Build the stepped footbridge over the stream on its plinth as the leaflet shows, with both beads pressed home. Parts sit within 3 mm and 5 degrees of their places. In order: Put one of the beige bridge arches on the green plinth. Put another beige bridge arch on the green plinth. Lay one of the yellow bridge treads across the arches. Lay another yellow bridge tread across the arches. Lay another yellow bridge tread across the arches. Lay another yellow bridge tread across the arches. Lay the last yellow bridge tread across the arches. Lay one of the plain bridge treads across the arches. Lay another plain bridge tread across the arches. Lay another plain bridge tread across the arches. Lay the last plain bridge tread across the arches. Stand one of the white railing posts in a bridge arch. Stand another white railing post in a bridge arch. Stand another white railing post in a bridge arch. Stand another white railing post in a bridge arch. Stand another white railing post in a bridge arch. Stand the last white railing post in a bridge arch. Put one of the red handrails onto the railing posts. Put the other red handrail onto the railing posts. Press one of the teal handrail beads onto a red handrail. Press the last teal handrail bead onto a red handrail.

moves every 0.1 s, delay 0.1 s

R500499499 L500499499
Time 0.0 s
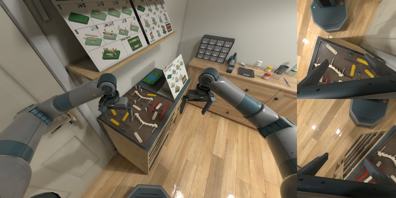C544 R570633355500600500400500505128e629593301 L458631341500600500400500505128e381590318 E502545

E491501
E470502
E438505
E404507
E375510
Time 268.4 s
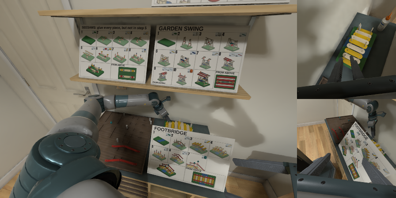C535 R566597283447571547567500574113e645595194 L537654399546587518535500406025e425590367 E542536

L441517519500511500500
L445516518500509500500
L454515514500506500500
L462515510
L471513506
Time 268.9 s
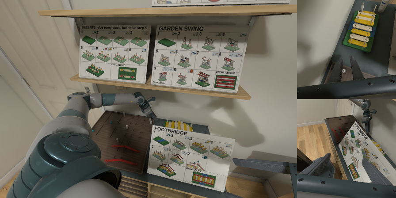C535 R566597283447571547567500574113e645595194 L515661407549587511523500403025e409583362 E542536

L477511504
L483508502
L487506501
hold
hold
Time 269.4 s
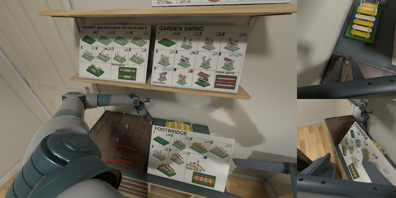C535 R566597283447571547567500574113e645595194 L507665409549587511522500403025e404581360 E542536

L498499499
hold
hold
L500499498
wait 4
L501499498
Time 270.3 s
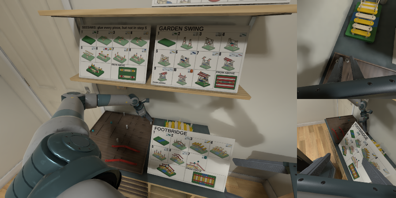C535 R566597283447571547567500574113e645595194 L506666409548587511523500403025e403581360 E542536

hold
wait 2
L502505499
L503512500
L503516500
L501516500
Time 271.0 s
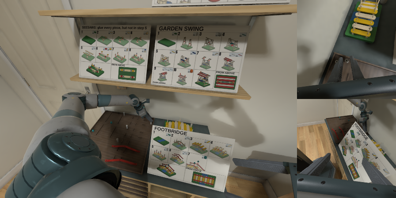C535 R566597283447571547567500574113e645595194 L507668409548587511522500403025e405583360 E542536

L500513499
L500510499
L500508499
L500506499
hold
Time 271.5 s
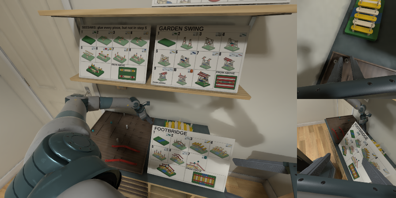C535 R566597283447571547567500574113e645595194 L507673409548587511522500403025e406585360 E542536

hold
hold
hold
L500498499500500500496
hold
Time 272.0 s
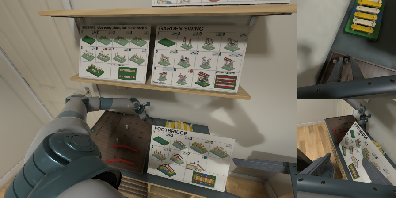C535 R566597283447571547567500574113e645595194 L507674409548587511522500403022e406586360 E542536

L500498499500500499496
hold
L500499499500500500496
hold
L500499499500500500497
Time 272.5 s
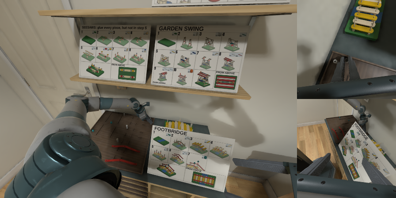C535 R566597283447571547567500574113e645595194 L507674409549587511522500403013e406585360 E542536

hold
L500499499501500500497
hold
hold
hold
hold
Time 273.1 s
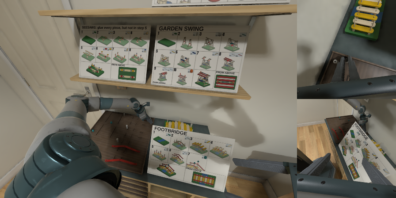C535 R566597283447571547567500574113e645595194 L507674409549587511522500403012e406586360 E542536

L499490498
L500479498
L506465495500501500500
L515457491500503500500
L530456484500505500500
L543460479500507500500
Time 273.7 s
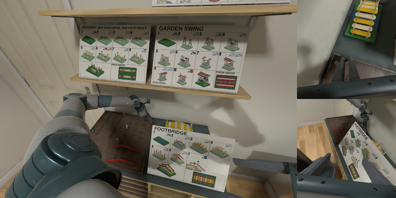C535 R566597283447571547567500574113e645595194 L509666408549587511522500402012e405582360 E542536

L554465475499509501500e533506516
L559470475499509501500
L562477477500508501500
L565483479500507500500
L567489480500506500500
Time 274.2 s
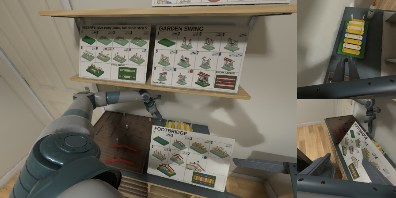C535 R566597283447571547567500574113e645595194 L529653399549587505511500401012e416584366 E542536

L568493481
L568496482500503500500
L568498482
L568498482
L567498480501500499500
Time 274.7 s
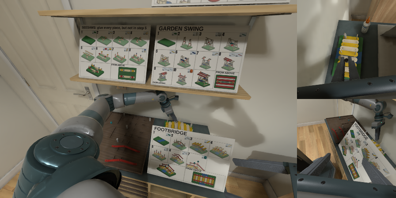C535 R566597283447571547567500574113e645595194 L556650392549587502505499400012e440592370 E542536

L559500477
L548502476
L535504476
L525504479
L518503483
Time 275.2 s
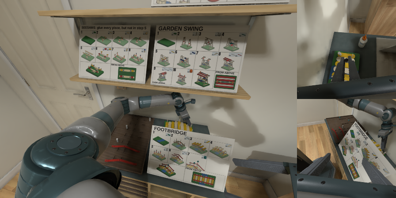C535 R566597282447571547567500574113e644595194 L578651383549587502505500400012e460596370 E542536

L513503486
L509503489
L506504491
L504503494
hold
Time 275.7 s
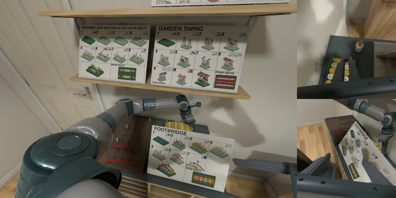C535 R566597282447571547567500574113e644595194 L584653378550587502505500400012e466598369 E542536

hold
L499499499
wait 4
L498499500
hold
hold
